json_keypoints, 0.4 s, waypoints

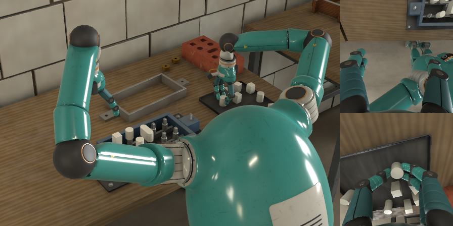R 489 -289 884, 1 0 -100, 99 -11 1, 18, tips 0 -18 145, 12 17 146, -12 16 146. L 244 366 1184, 0 0 -100, 0 -100 0, 126, tips 0 75 145, 12 -74 147, -12 -74 147. Base. Camera -869 859 2059, 68 -45 -58, -54 -84 2
{"right": {"points": [488.5, -289.0, 1004.4, 470.6, -286.9, 884.3, 508.0, -291.1, 884.6], "thumb": [0.0, -18.2, 144.9], "index": [11.5, 17.4, 146.4], "middle": [-11.5, 15.7, 146.2]}, "left": {"points": [243.6, 365.7, 1304.5, 243.7, 292.5, 1184.5, 243.6, 438.6, 1184.4], "thumb": [0.0, 75.1, 145.4], "index": [11.5, -74.1, 146.5], "middle": [-11.5, -74.1, 146.5]}, "base": [0.0, 0.0, 0.000]}

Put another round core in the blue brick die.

{"right": {"points": [490.5, -288.5, 1037.6, 479.1, -287.4, 917.7, 501.5, -289.9, 917.6], "thumb": [0.0, -2.2, 138.9], "index": [11.5, 3.9, 142.0], "middle": [-11.5, 4.1, 142.3]}, "left": {"points": [243.8, 365.6, 1304.5, 243.9, 292.5, 1184.5, 243.9, 438.6, 1184.4]}, "base": [-0.1, -0.2, 0.000]}
